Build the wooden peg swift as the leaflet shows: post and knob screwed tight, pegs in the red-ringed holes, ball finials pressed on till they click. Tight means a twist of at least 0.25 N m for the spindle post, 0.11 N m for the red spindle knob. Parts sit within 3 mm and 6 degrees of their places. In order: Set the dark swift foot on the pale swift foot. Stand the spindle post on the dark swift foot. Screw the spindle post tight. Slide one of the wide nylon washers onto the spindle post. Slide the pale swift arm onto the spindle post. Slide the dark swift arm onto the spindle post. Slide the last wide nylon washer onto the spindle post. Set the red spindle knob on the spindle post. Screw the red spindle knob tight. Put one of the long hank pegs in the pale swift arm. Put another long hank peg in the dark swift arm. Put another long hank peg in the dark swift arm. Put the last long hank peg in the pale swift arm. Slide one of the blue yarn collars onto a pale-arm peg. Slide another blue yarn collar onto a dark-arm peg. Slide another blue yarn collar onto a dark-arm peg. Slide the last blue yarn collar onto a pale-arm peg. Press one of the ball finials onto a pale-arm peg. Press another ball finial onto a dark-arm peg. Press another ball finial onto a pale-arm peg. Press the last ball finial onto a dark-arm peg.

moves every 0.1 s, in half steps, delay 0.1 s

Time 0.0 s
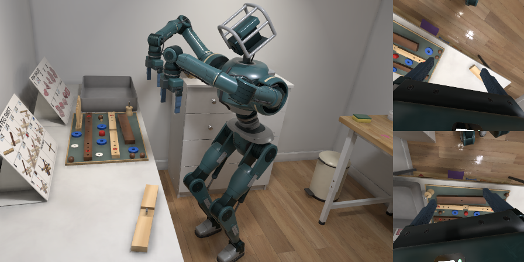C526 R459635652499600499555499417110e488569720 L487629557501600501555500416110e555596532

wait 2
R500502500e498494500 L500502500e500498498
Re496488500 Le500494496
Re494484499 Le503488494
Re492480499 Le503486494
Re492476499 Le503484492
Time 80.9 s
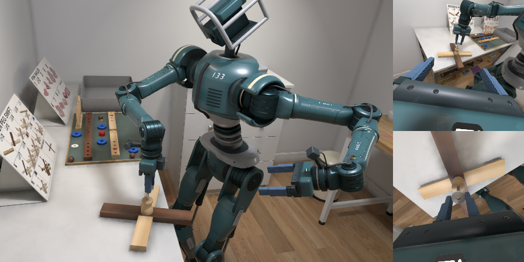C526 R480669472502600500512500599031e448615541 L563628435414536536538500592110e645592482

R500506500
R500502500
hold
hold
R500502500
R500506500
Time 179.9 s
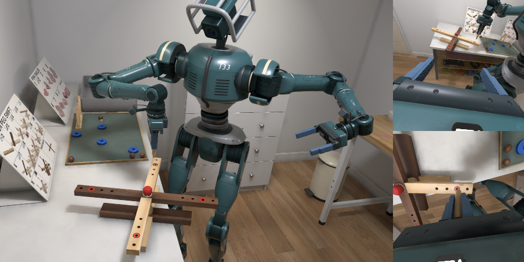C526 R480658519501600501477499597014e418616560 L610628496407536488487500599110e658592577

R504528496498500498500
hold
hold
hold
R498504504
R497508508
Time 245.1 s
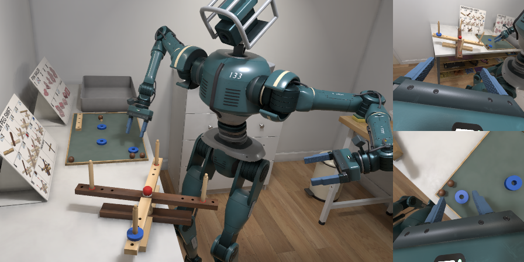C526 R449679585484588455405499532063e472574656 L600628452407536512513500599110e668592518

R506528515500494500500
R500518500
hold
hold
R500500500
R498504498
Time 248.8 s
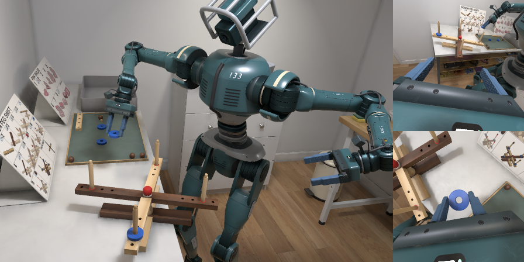C526 R436650528485588455404499529046e435593627 L600628452408536512513500599110e668592518

R503452404e451486398
R511462401
R522474400
R536486401e479488387
R549490403e487484382
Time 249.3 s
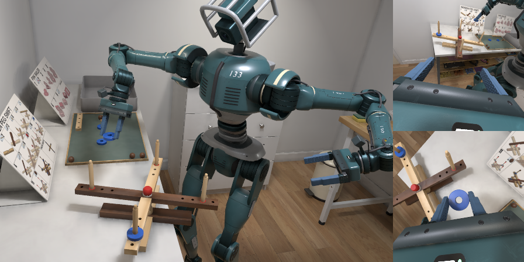C526 R439642504486588455404499530046e426591604 L600628452408536512513500599110e668591518

R563492411
R577496422
R588498436
R595498448
R599500459
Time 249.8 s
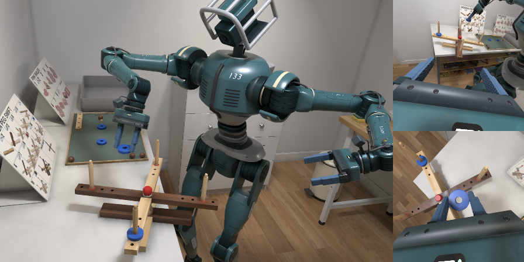C526 R462640481485588455404499530046e427589568 L600628452408536512513500599110e668592518

R604502468e530494411
R608502472e539492410
R607502476e547494411
R607502478
R607500480
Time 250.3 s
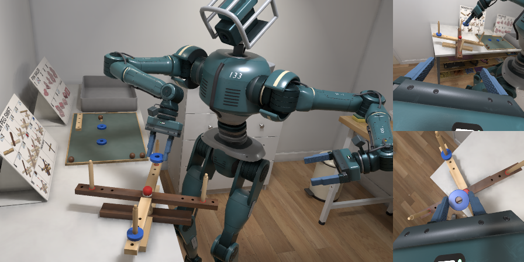C526 R488641474485588455405499530046e435587548 L600628452408536512513500599110e668592518

R609500480
R609498482
R604498486
R600500489
R579508493
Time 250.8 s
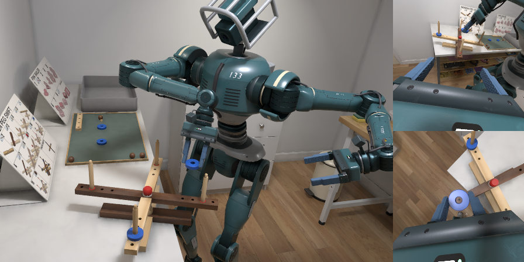C526 R520641469485588455404499530046e458588523 L600628452408536512513500599110e668592518

R549520498e541504475
R522520499
R506510499
hold
hold
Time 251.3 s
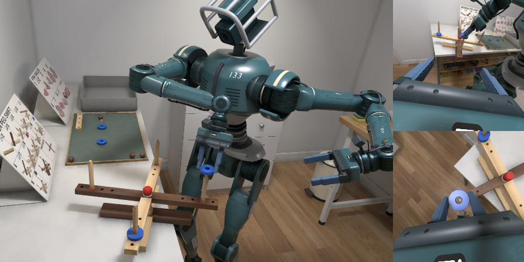C526 R526644468485588455404499529046e464589519 L600628452408536512513500599110e668592518

hold
R500506502
R500514502500498500500
R500520500
R500520498
R500512498
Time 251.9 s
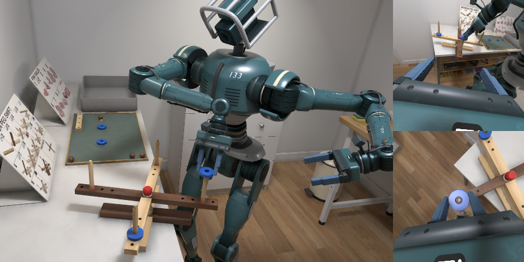C526 R526648468486588455404499529046e464591519 L600628452408536512513500599110e668592518

R500504500
hold
hold
R500502502500502500500
R500504502
R500510502
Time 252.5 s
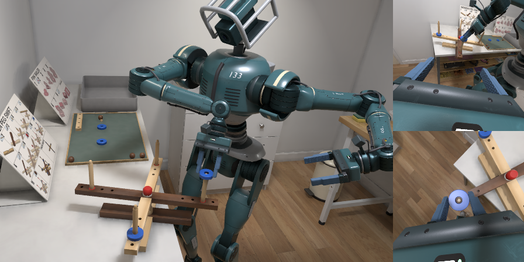C526 R526649468485588455404499530046e464592519 L600628452408536512513500599110e668592518

R500514500
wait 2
R500500500
hold
R498504500
R498522502
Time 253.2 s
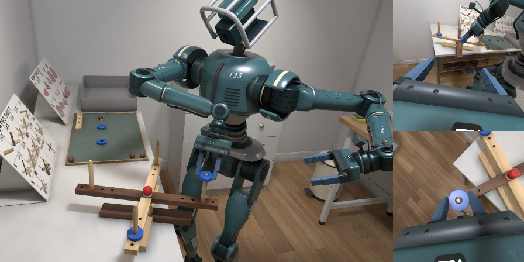C526 R526650468485588455404499529046e464593519 L600628452408536512513500599110e668592518

R498542502
R500558500
R502566500
R504566500
R502562502
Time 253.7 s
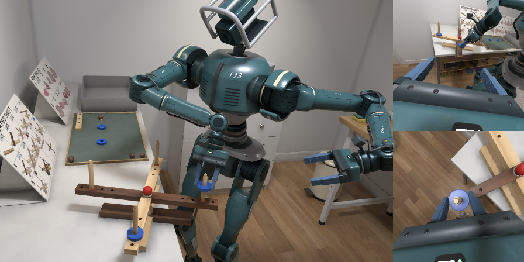C526 R526664469485588455404499529046e465601519 L600628452408536512513500599110e668592518

R499550506
R499534508
R500518504
hold
hold
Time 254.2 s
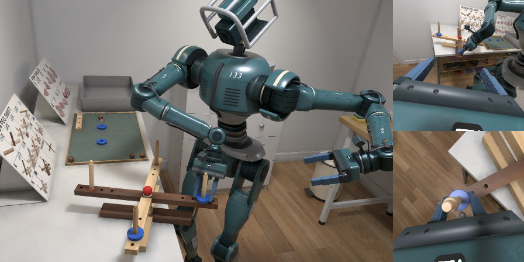C526 R526674470485588455404499529046e466606520 L600628452408536512513500599110e668592518

hold
hold
hold
hold
R498500500500500500518
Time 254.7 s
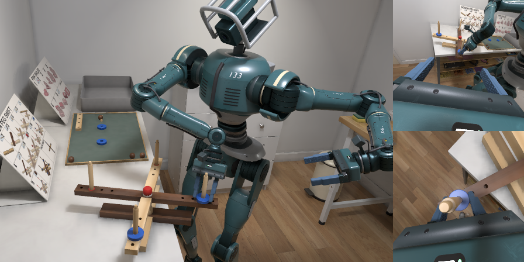C526 R526674470485588455404499529046e466606520 L600628452408536512513500599110e668592518

hold
R500500500
hold
R503486506
R506464517
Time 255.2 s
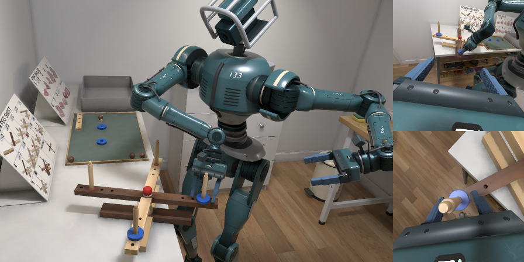C526 R526673470485588455404499529064e466605520 L600628452408536512513500599110e668592518

R506436521e490464499
R504412517e488446499
R499400510
R493398505
R473406507
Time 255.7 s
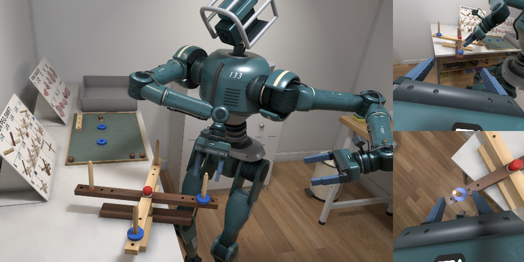C526 R527650474485588455404499529064e462593520 L600628452407536513513500599110e668592518

R446424514
R421450521
R402474525
R394494528
R394504528
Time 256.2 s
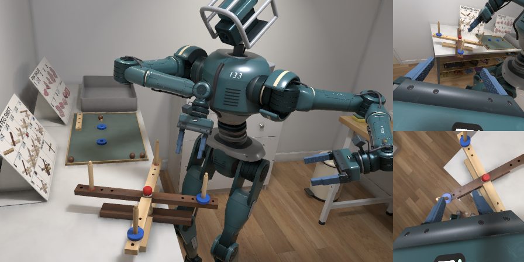C526 R508638479485588455404499529064e448586531 L600628452407536513513500599110e668592518

R396504528e431500593
R398498531e440496598
R399496535e445498606
R399498539e453502613
R398498545e462504618
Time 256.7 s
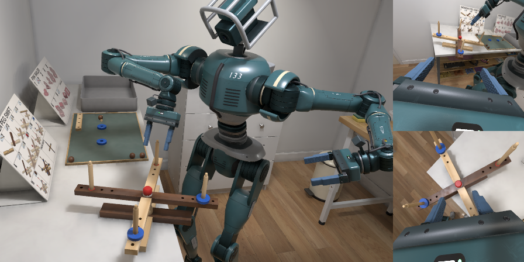C526 R477637489486588455404499529064e428587564 L600628452407536513513500599110e668592518

R404498549e475506616
R407500554e484504619
R411500558
R412500564
R415500573
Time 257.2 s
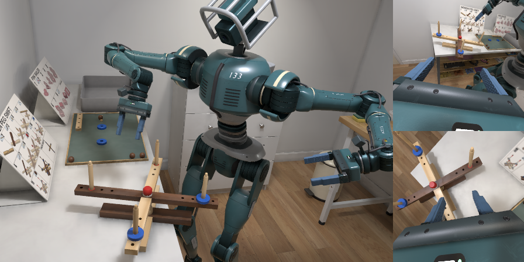C526 R454637503486588455404499529064e424588590 L600628452407536513513500599110e668592518

R420500579
R428502582
R434508585
R438514587
R441520590
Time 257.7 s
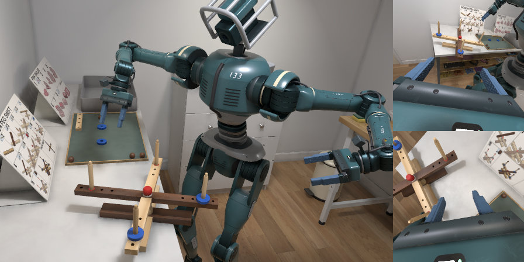C526 R432639528486588455404499529064e436592628 L600628452407536512513500599110e668592518

R447526591
R453532591
R457538594e565506566 Le502500500
R463542594e566506558
R469546593e563504550 Le502500500
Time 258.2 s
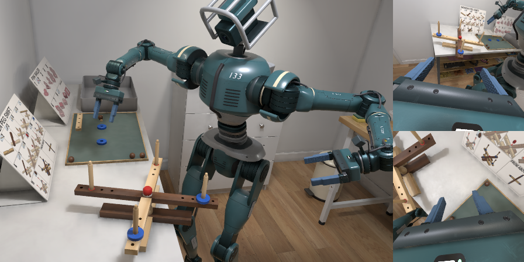C526 R420648553485588455404499529064e454593648 L600628452408536512513500599110e668592518

R473550592e556496541
R476556590e552498534
R480560590e545500527
R480560588e540502521 Le502500500
R482560587e535504514
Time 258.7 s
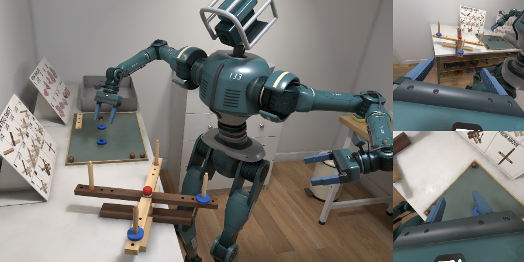C526 R413663578485588455404499529064e468593657 L600628452407536513513500599110e668592518

R482560585e529506513
R482560583e521514508
R482560583e517522506
R486554565
R490546533
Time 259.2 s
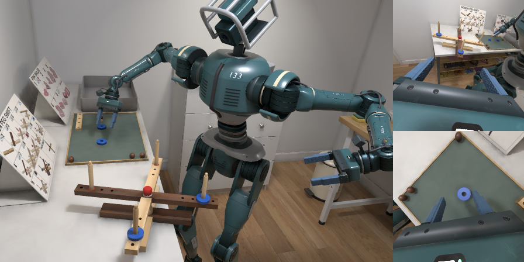C526 R409678598485588455404499530064e473596659 L600628452407536512513500599110e668592518

R493532507
R496514500
hold
hold
hold
hold
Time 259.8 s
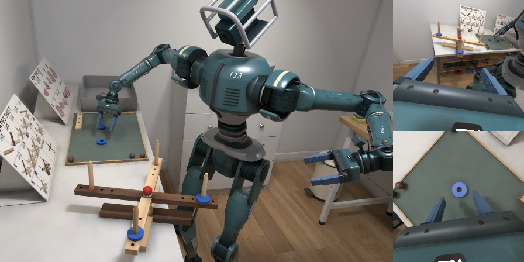C526 R408684600485588455404499529064e472598658 L600628452408536512513500599110e668592518

hold
R500500498
hold
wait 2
R495522489
R490546479
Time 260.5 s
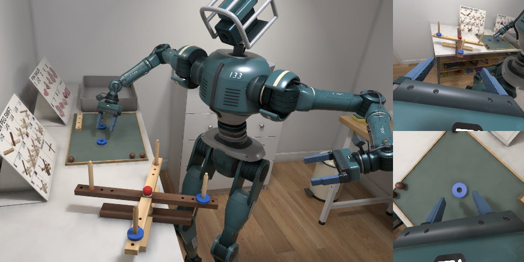C526 R408685599485588455404499529064e470598658 L600628452407536512513500599110e668592518

R489556473
R489552475
R494538481
R497524488e472494483
R501512494
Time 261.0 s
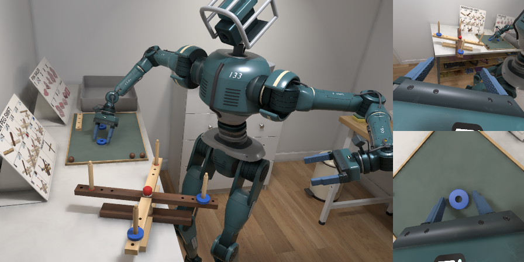C526 R406697594485588455404499529064e460600652 L600628452408536512513500599110e668592518

hold
hold
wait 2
R500500500500498500460
R500500500500498500460
R500500500500500500460
